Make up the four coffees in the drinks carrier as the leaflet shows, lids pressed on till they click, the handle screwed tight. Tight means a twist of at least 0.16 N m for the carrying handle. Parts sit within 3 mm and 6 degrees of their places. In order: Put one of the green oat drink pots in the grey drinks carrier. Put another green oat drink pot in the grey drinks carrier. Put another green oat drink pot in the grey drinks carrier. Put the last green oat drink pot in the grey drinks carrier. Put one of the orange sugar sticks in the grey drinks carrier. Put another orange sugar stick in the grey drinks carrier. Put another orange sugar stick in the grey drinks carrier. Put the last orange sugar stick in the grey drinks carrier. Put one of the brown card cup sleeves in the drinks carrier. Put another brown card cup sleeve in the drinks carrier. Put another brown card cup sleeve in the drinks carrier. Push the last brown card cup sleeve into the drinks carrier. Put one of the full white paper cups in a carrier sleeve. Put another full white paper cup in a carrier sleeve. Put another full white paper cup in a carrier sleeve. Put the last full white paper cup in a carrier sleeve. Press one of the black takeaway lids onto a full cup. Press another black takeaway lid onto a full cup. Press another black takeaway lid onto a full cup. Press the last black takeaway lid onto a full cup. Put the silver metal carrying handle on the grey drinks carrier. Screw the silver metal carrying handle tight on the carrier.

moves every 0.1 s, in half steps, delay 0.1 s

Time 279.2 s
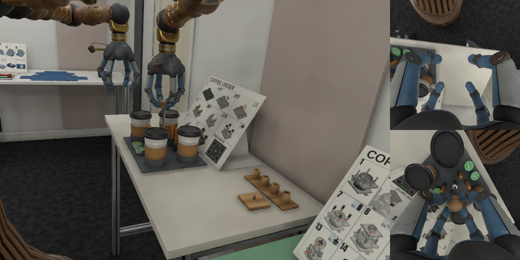C519 R478564506500600500458500591032t500474678i526500678m500526677r474500678e504472408 L424561555500600500403500524093t500556679i556500678m500444679r444500678e348494625

R497498497503594501500
R498496496500594500500e499494503
R498496496500592500500
R497496497500592500500e499492503
R497496497501594502500e498486501
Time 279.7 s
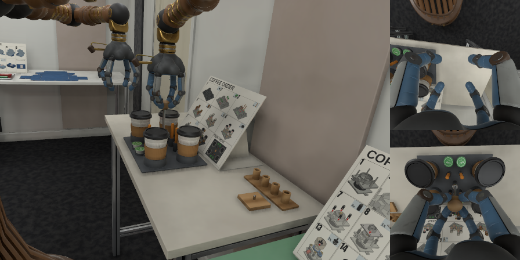C519 R478564506501600500546500589032t500474678i526500678m500526677r474500678e503470408 L424561554500600500403500524093t500556679i556500678m500444679r444500678e348494625

R498496496503594501500
R498496496502594499500
R497496497500594500500e499494507
R497496497501594502500e497484503
R497498497501594502500
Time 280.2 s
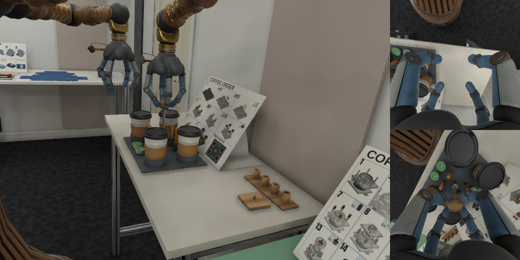C519 R478564506501600500598500518032t500475678i526500678m501526677r475501678e503467409 L424561554500600500403500524093t500556679i556500678m500444679r444500678e348494625

R497496497500594500500t500509496i486502494m496488494r512496494
R498496496500594500500i486505494m493488494r512492494e498490505
R498498496502592499500i486508493r512490494
R498498496502564499500t500508496i487510494m490487494
R500498496500526500500t500507496i489512494m488487494r513491494
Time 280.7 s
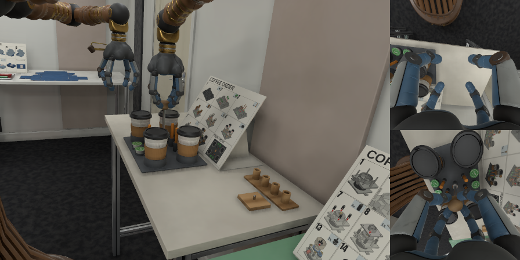C519 R477564507500600500576500435031t500476677i525494678m506526677r475503678e502463409 L424561555500600500403500524093t500556679i556500678m500444679r444500678e348494625

Ri489514495m486488494r512491494
hold
Rt500506497i490508495m493489495r511493495
Rt500503499i496503498m498496498r505497498
Rt500500499i500499500m501500500r500501500
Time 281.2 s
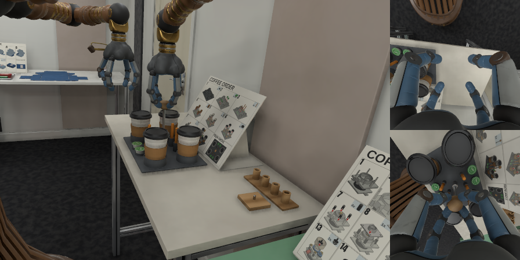C519 R477564507500600500569500428032t500475678i526498678m502526677r475502678e502463409 L424561555500600500403500524093t500556679i556500678m500444679r444500678e348494625

R498500496t500499500i501499500m501501500r499500500
R498500496t500499500i501499500m500502500r498500500
Rt500498500i502500500m500503500r497500500
Rt500495500i504500499m499505500r495500500
Rt500490501i510502500m498508501r491499501
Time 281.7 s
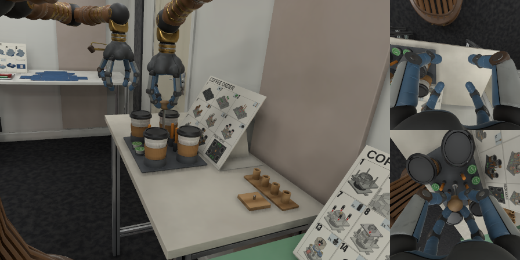C519 R477564506500600500569500427037t500472678i528497679m503529678r472502678e502463409 L424561554500600500403500524093t500556679i556500678m500444679r444500678e348494625

Rm498507501r492498501
Ri506502501
Rr497499500
Rm499501500
Ri500501500m499501500
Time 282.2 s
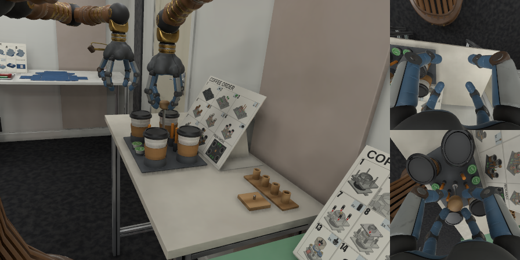C519 R477564506500600500568500427055t500462679i538499679m500537679r463501679e502463409 L424561555500600500403500524093t500556679i556500678m500444679r444500678e348494625

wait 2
R498470496e496482500
R501442493e492466488
R513436470e492466464
R528446445e492472440
R539466427e493484422
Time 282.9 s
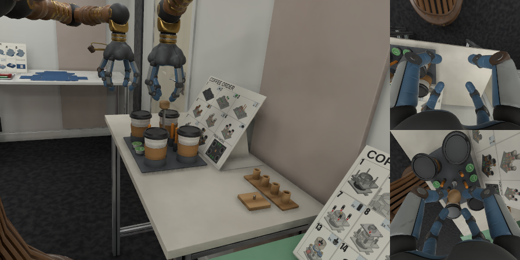C519 R479555504501600500568500427056t500462679i538500679m500538679r462500679e501457405 L424561555500600500403500524093t500556679i556500678m500444679r444500678e348494625

R545488416e492496416
R548502412e491506414
R548508412e488506415
R547508415e484504422
R547508415e482508422
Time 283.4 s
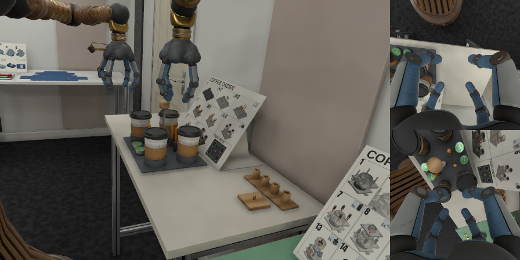C519 R491551482500600501569500427056t500462679i538500679m500538679r462500679e498455381 L424561554500600500403500524093t500556679i556500678m500444679r444500678e348494625

R546510413e479510424
R546510413e476510428
R549508414e475510430
R547508415e473508435
R542508424e475508445
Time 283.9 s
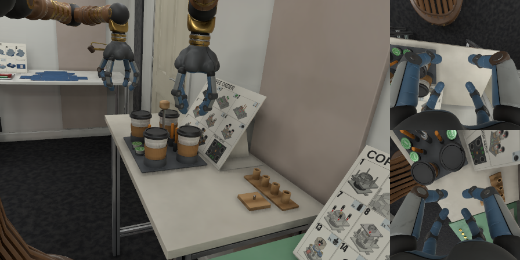C519 R505554459500600501569500427056t500462679i538500679m500538679r462500679e491457358 L424561554500600500403500524093t500556679i556500678m500444679r444500678e348494625

R533506437e480510456
R518502463e490506478
Re499502498
R498500501
hold
